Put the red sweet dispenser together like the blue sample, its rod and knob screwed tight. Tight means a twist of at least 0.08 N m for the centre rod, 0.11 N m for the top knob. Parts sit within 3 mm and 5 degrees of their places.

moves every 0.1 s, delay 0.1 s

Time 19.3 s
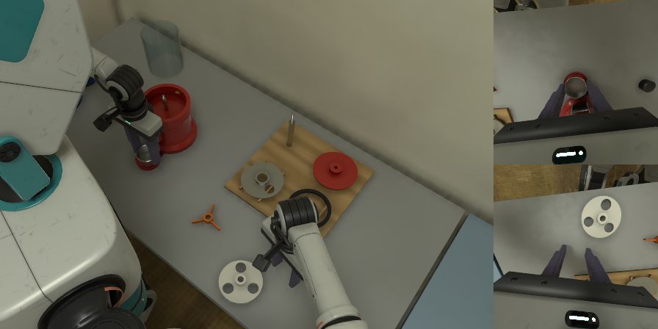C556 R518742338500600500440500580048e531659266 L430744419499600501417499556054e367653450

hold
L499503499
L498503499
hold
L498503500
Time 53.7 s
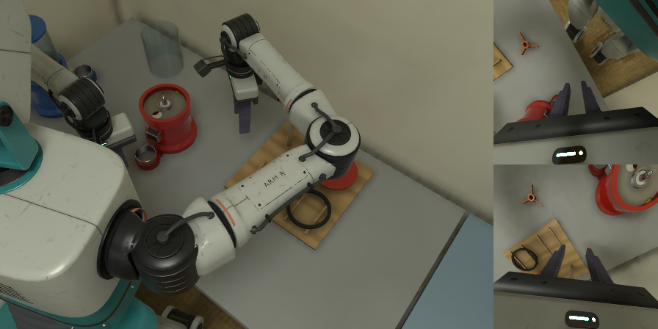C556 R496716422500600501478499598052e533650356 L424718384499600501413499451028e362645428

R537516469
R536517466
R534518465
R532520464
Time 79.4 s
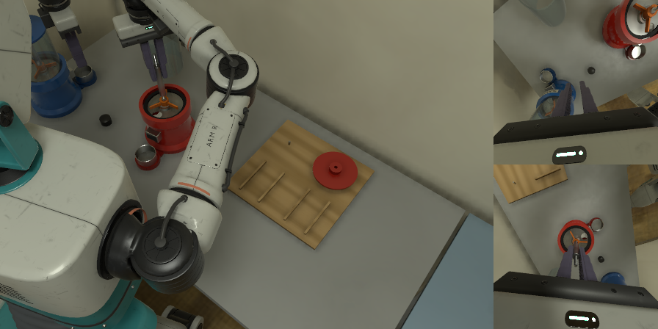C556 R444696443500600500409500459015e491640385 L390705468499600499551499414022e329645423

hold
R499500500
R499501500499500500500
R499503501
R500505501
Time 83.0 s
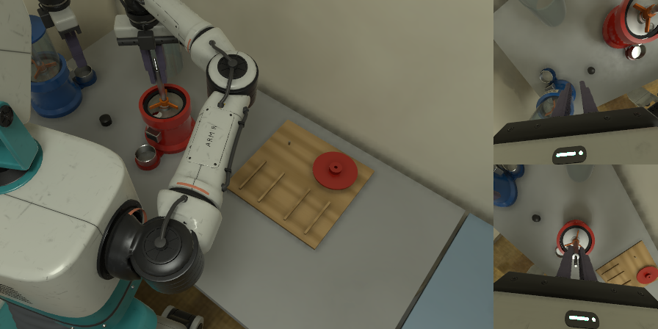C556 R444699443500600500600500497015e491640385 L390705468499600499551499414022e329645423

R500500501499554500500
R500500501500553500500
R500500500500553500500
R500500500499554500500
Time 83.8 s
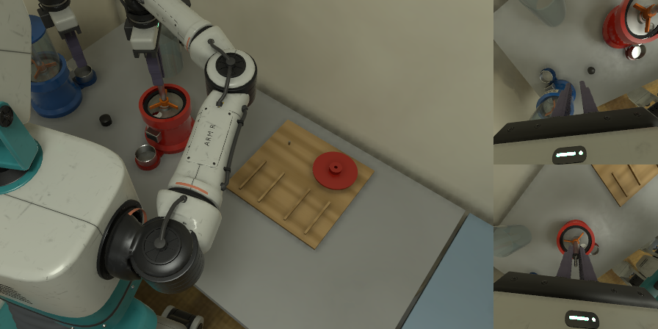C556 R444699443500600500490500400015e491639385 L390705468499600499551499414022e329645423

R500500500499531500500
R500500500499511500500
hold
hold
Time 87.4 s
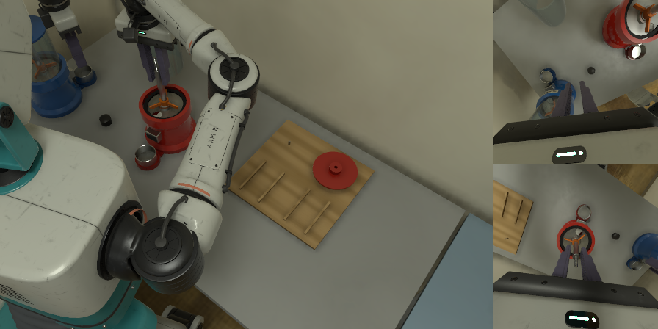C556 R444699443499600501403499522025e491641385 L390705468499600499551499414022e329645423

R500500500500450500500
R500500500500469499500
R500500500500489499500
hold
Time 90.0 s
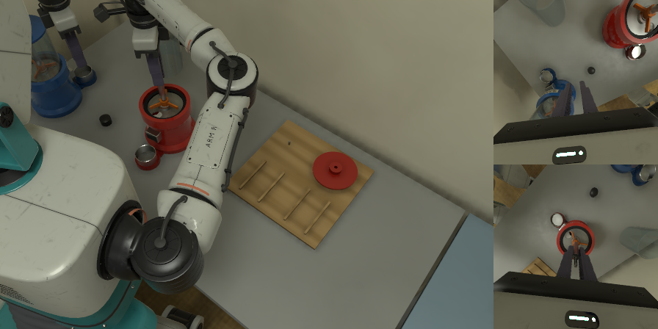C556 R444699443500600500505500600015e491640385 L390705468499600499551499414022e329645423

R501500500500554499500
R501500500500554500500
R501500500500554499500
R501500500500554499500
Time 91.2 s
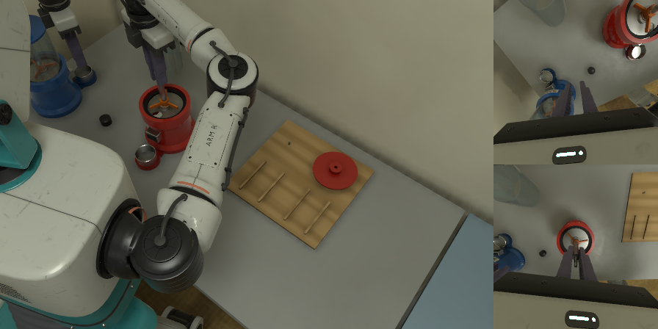C556 R444699443500600500558500419015e491640385 L390705468499600499551499414022e329645423

R500500500500554500500
R500500500499554500500
R500500500500554500500
R500500500500550500500
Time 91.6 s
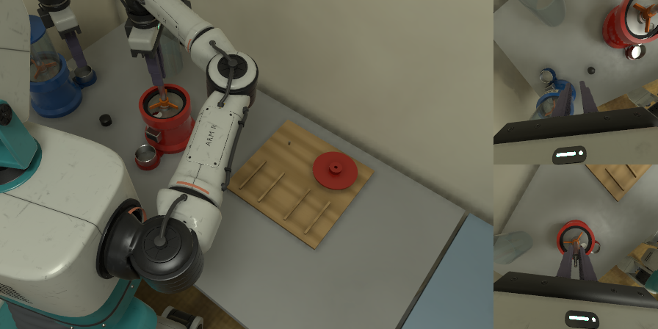C556 R444699443500600500480500402015e491640385 L390705468499600499551499414022e329645423

R500500500499531500500
hold
hold
R500500500500500500500
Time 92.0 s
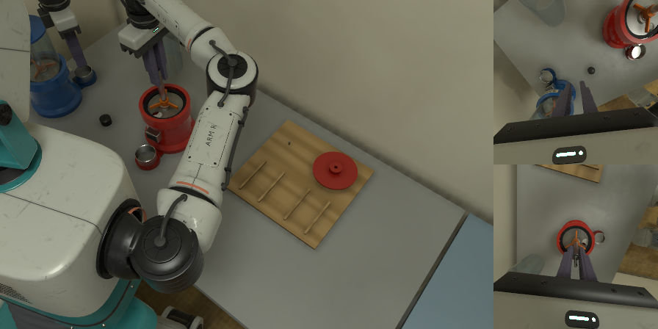C556 R444699443500600500445500417015e491640385 L390705468499600499551499414022e329645423

hold
hold
R500500500500500500514
R500500500500500500510
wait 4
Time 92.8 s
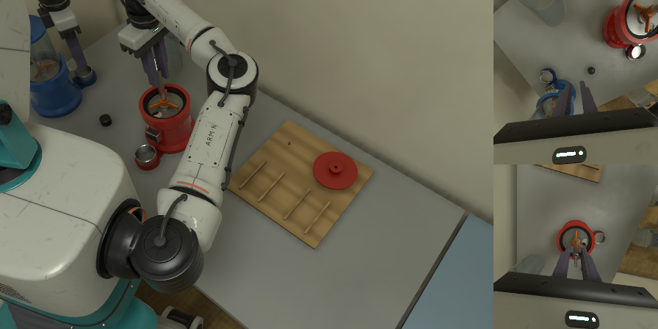C556 R444699443500600500445500417025e491639385 L390705468499600499551499414022e329645423

R500500500500496500500
R500500500500477500500
R500500500499457500500
R500501500499448500500
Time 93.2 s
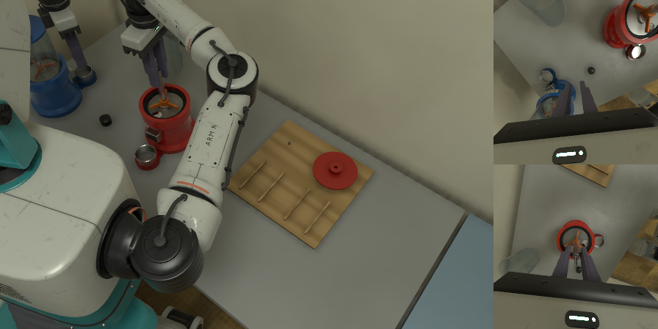C556 R444699443500600500466500406025e491639385 L390705468499600499551499414022e329645423

R499501500500446500500
R500500500501446500500
R500499500500446500500
R501500500500446500500
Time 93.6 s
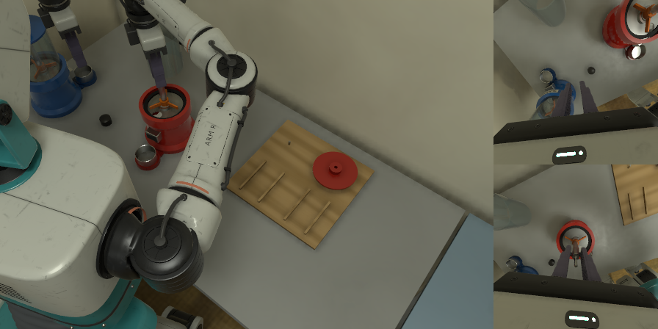C556 R444699443500600499546499411025e491640385 L390705468499600499551499414022e329645423

R500500500500446501500
R500500500500447501500
R500500500500447500500
R500500500500446500500
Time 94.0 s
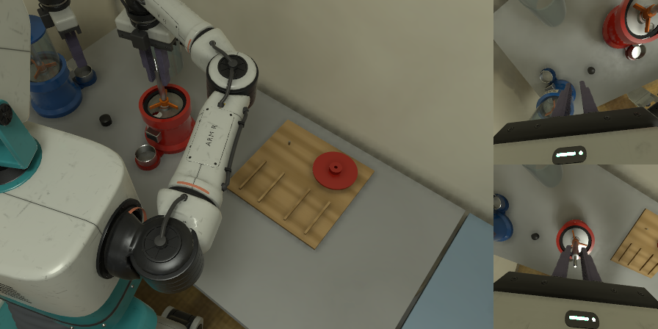C556 R445699443500600499596500473025e491640385 L390705468499600499551499414022e329645423

R500500500500446500500
R500500500500446500500
R500500501500446500500
R500500501500446500500
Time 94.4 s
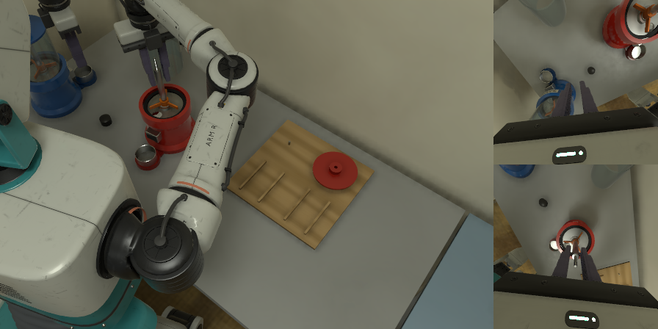C556 R445699443501600500585499553025e491640385 L390705468499600499551499414022e329645423

R500500500500446500500
R500500499500447500500
R500500500500447500500
R500500500499446500500
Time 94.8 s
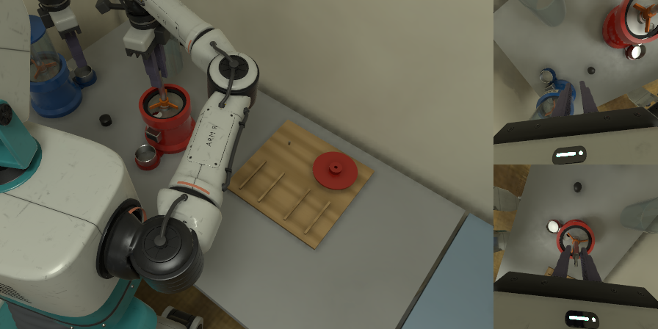C556 R445699443501600501520499598025e491640385 L390705468499600499551499414022e329645423

R500500500499446500500
R499499500500446501500
R500499500500446501500
R500500500500446500500
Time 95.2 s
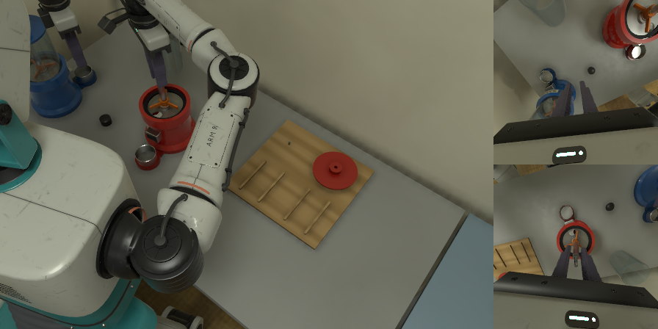C556 R444699443500600501441499581025e491640385 L390705468499600499551499414022e329645423

R500501500500447499500
R500500500500447500500
R500500500500446500500
R500500500500446500500
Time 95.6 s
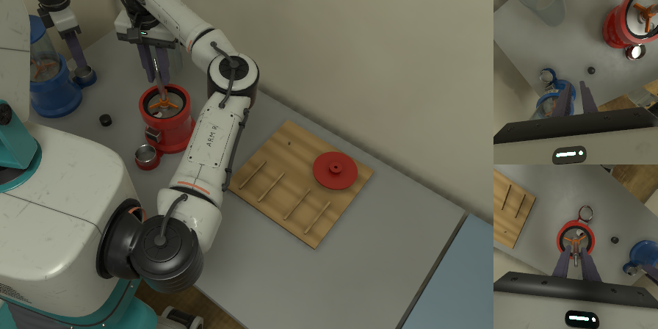C556 R444699443499600500401499512025e491641385 L390705468499600499551499414022e329645423

R500500500500450500500
R500500500500469500500
hold
hold
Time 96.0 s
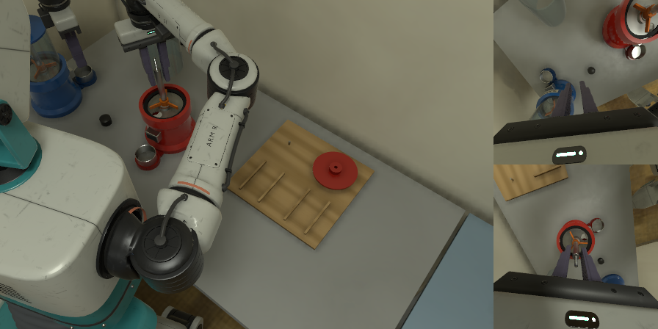C556 R444699443499600500410499456025e491641385 L390705468499600499551499414022e329645423

R500500500500500500500
hold
hold
R500500500500500500494
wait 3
R500500500500500500494
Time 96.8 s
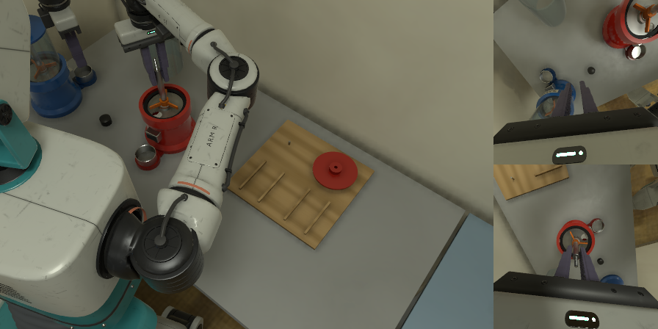C556 R444699443499600500411499455019e491641385 L390705468499600499551499414022e329645423

hold
R500500500500500500495
hold
R500500500500504500495
R500500500500523500504
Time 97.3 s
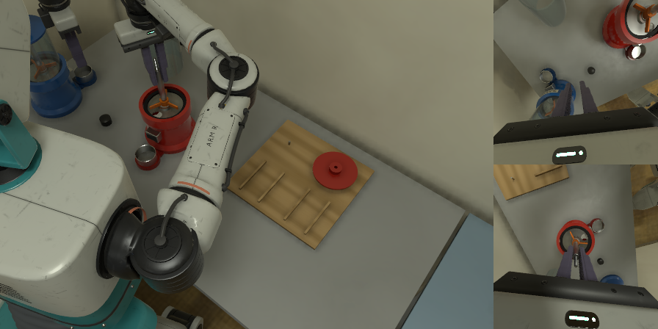C556 R444699443499600500410499456015e491641385 L390705468499600499551499414022e329645423

R500500500500543500500
R500500500500552500500
R500500500500554500500
R500500500500554500500
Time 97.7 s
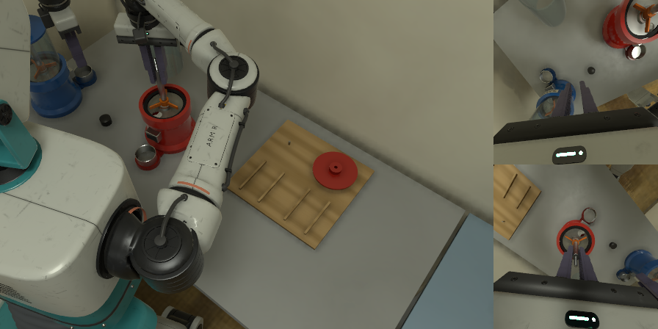C556 R444699443500600500402500518015e491640385 L390705468499600499551499414022e329645423

R500500501500553500500
R501501501500553500500
R501501500500554500500
R501501500500554500500
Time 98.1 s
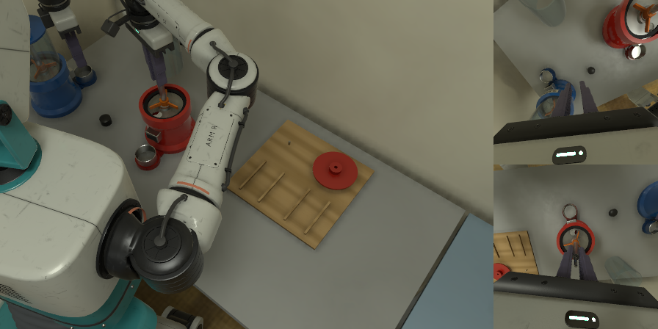C556 R444699443500600500446500584015e491640385 L390705468499600499551499414022e329645423

R501501500500554500500e499503501
R501501500500554500500
R501500501500554499500
R501500500500554499500
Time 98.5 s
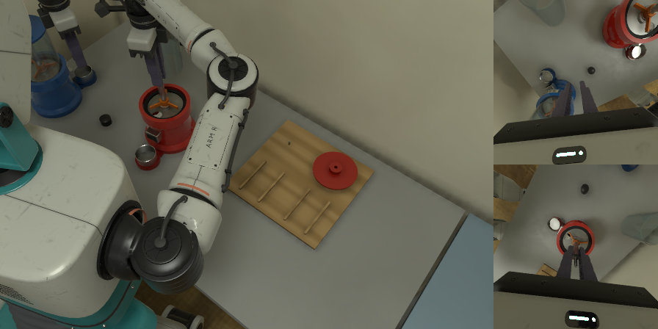C556 R444699443500600500525500597015e491641385 L390705468499600499551499414022e329645423

R501500500500554500500
R501500500500554499500
R501500500500554499500
R501500500500554500500
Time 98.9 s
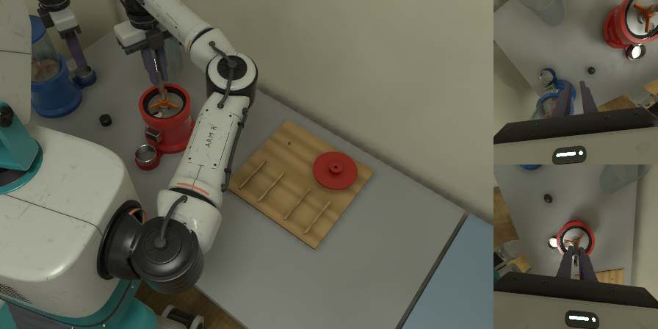C556 R444699443500600500588500547015e491640385 L390705468499600499551499414022e329645423

R501500500500554499500
R501500500500553499500
R501500500500553499500
R501500500500554499500
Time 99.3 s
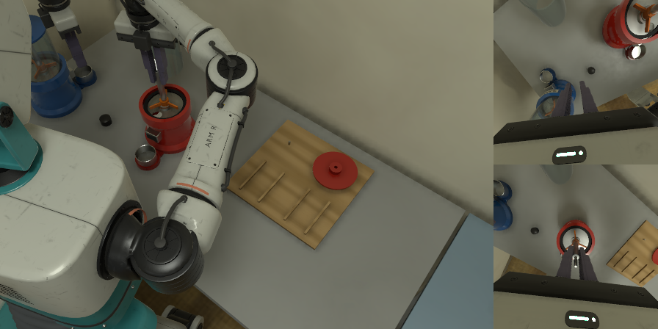C556 R444699443500600500595500468015e491640385 L390705468499600499551499414022e329645423

R500500499500554500500
R500500499500554500500
R500500500499554500500
R500500500499554500500
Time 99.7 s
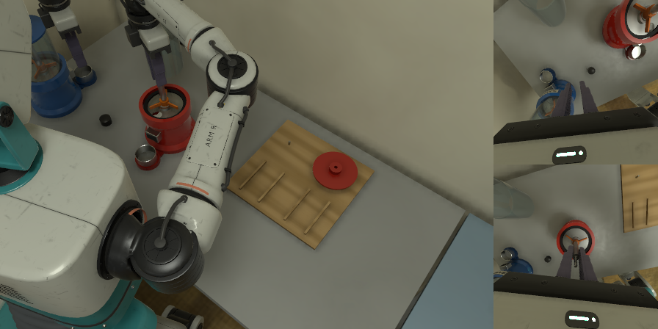C556 R444699443500600500540500409015e491639385 L390705468499600499551499414022e329645423

R500500500500554500500
R500500500500554500500
R500500500499550500500
R500500500499531500500e498503501
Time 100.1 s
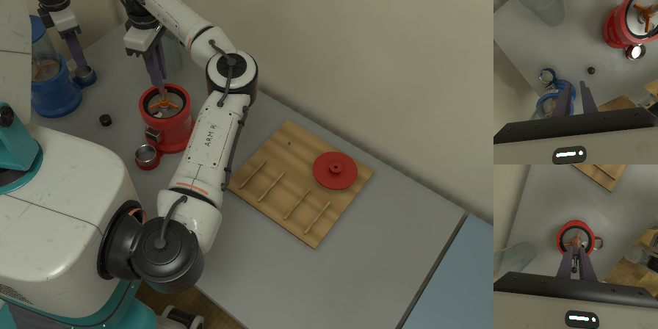C556 R444699443500600500461500408015e491639385 L390705468499600499551499414022e329645423

hold
hold
R500500500500500500500
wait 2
R500500500500500500515
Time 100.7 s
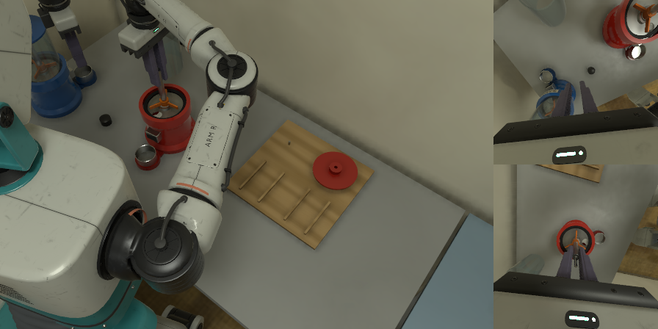C556 R444699443500600500445500417015e491640385 L390705468499600499551499414022e329645423

R500500500500500500510
hold
hold
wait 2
R500500500500496500500
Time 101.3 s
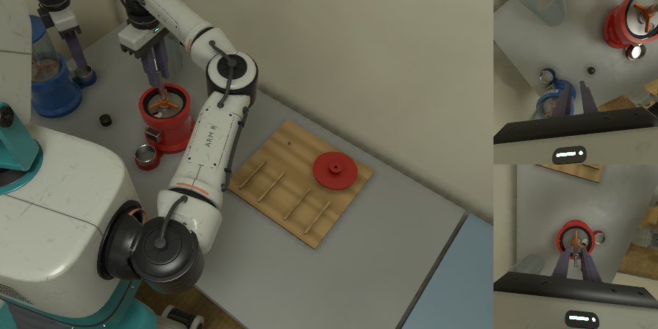C556 R444699443500600500445500417025e491640385 L390705468499600499551499414022e329645423

R500500500500477500500
R500500500499457500500
R500500500499448500500
R500500500500446500500
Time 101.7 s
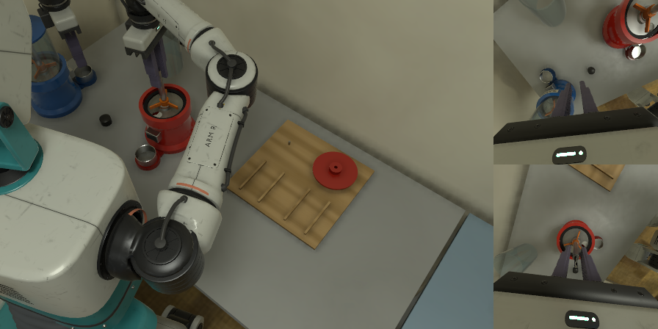C556 R444699443500600499476499403025e490640385 L390705468499600499551499414022e329645423

R500500500501446500500
R500500500500446500500
R500500500500446500500
R500501500500446501500
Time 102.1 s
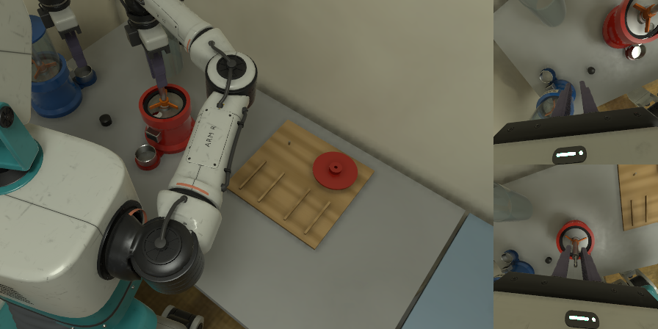C556 R445699443501600499555499417025e490640385 L390705468499600499551499414022e329645423

R500500500500447501500
R500500500500447500500
R500500500500446500500
R500500500500446500500
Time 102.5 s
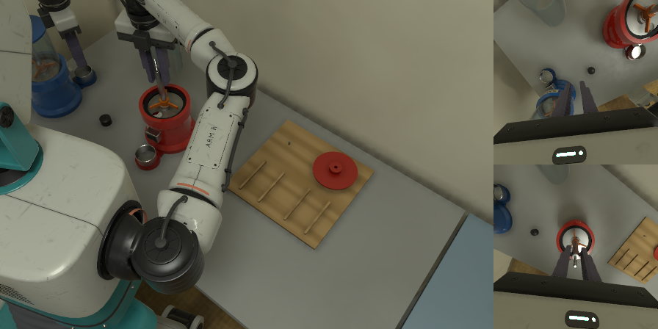C556 R445699443500600499599499483025e491640385 L390705468499600499551499414022e329645423

R501500501500446500500
R500500501500446500500
R500500500500446500500
R500500500500446500500
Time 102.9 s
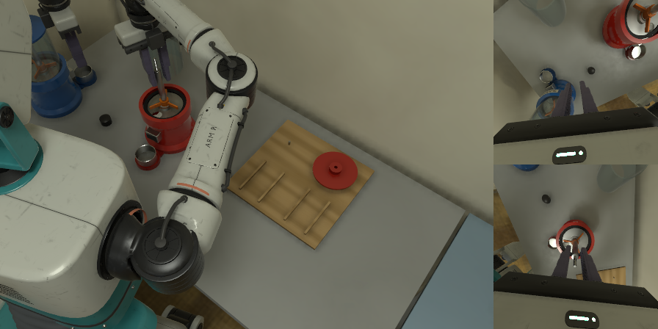C556 R445699443501600500579499561025e491640385 L390705468499600499551499414022e329645423

R500500500500447501500
R499500500500447501500
R499500500500446500500
R500500500500446500500
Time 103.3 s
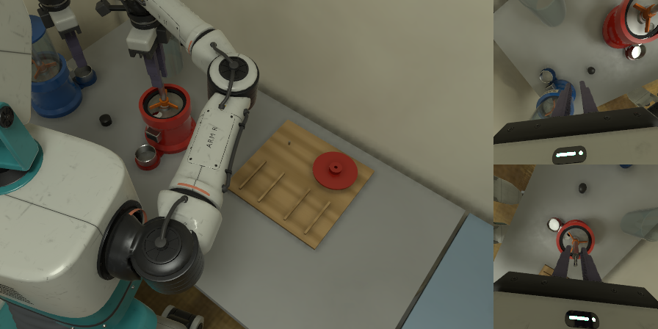C556 R445699443500600501509500600025e491641385 L390705468499600499551499414022e329645423

R500500500500446500500
R500500500500446500500
R500500500500446500500
R500500500500446500500
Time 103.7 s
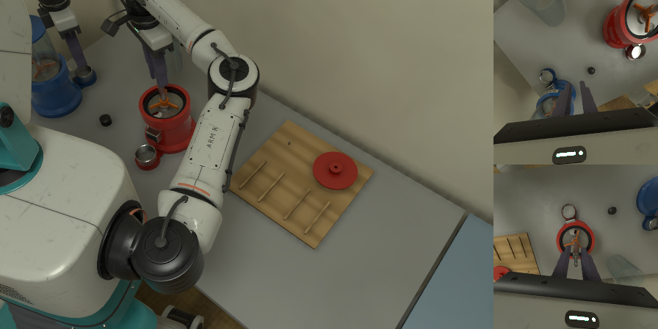C556 R444699443500600501433499574025e491641385 L390705468499600499551499414022e329645423

R500500500500447500500
R500500499500447499500
R500500499500446499500
R500500500500450500500
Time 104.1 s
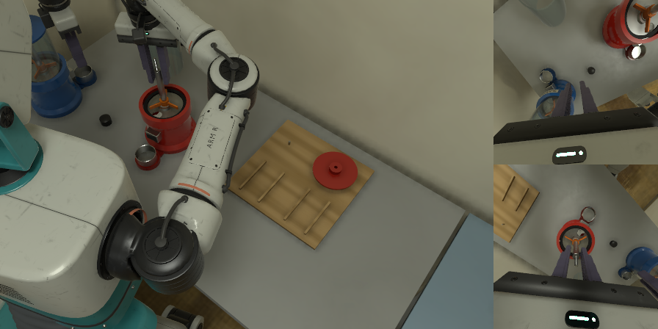C556 R444699443499600500400499502025e491641385 L390705468499600499551499414022e329645423

R500500500500469500500
R500501500500489500500
hold
hold
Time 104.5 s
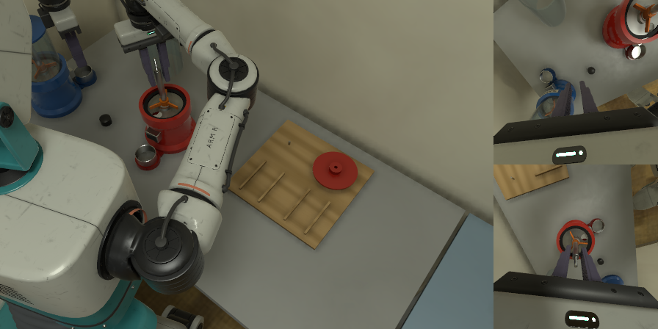C556 R444699443499600500411499455025e491641385 L390705468499600499551499414022e329645423

R500500500500501500494
hold
hold
hold
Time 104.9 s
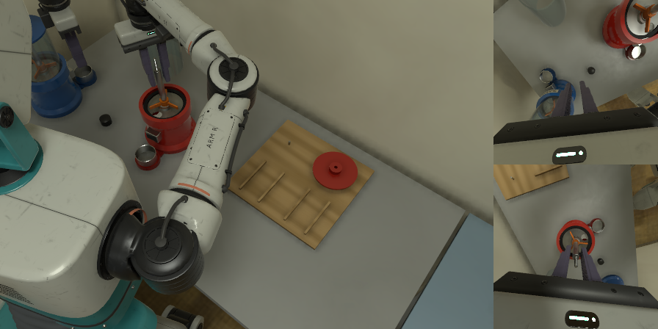C556 R444699443499600500411499455025e491641385 L390705468499600499551499414022e329645423

hold
R500500500500500500494
hold
R500500500500500500495
